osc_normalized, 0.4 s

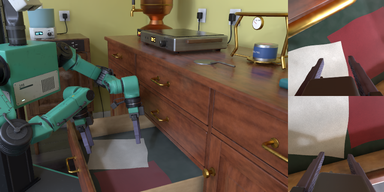R 302 61 528, 19 8 -98, 43 -90 1, 55. L 474 164 553, 20 -10 -97, 35 -92 17, 58. Camera 892 -752 1077, -37 87 -32, 92 39 0

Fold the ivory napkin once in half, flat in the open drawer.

[-0.039, 0.031, -0.061, -0.100, 0.024, 0.048, -0.44, 0.122, 0.018, -0.196, 0.163, -0.028, 0.253, -0.45]
